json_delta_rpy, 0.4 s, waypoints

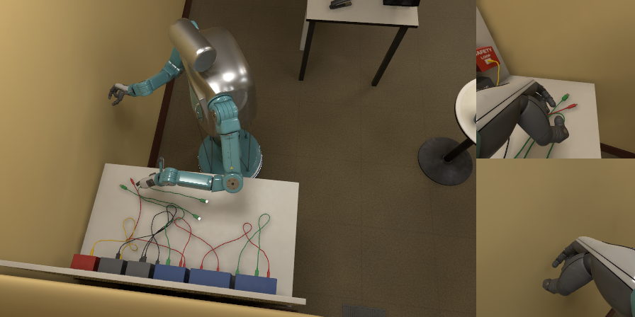R 519 -204 191, 81 14 -57, 17 -98 0, 17, tips 15 25 125, 15 70 125, 6 43 74. L 489 249 121, 9 -55 -83, -99 -15 0, 13, tips 17 -27 106, 17 -67 108, 6 -43 74. Base. Camera 234 989 1781, -11 -37 -92, -92 39 -4

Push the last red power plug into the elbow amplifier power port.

{"right": {"position": {"x": 0.6, "y": -0.2, "z": -0.4}, "grip": 0.17, "thumb": {"thumb_x": 0.2, "thumb_y": 0.2, "thumb_z": -0.4}, "index": {"index_x": -0.1, "index_y": 0.4, "index_z": 0.2}, "middle": {"middle_x": -0.1, "middle_y": 0.1, "middle_z": 0.3}}, "left": {"position": {"x": 87.4, "y": -25.8, "z": -49.8}, "rotation": {"roll": -0.1, "pitch": 0.1, "yaw": 0.7}, "grip": 0.14, "thumb": {"thumb_x": -0.4, "thumb_y": 0.2, "thumb_z": -0.1}, "index": {"index_x": -0.2, "index_y": -0.1, "index_z": 0.0}, "middle": {"middle_x": 0.0, "middle_y": 0.0, "middle_z": -0.2}}, "base": {"forward": 0.0, "left": -0.1, "turn_left": 0.0}}
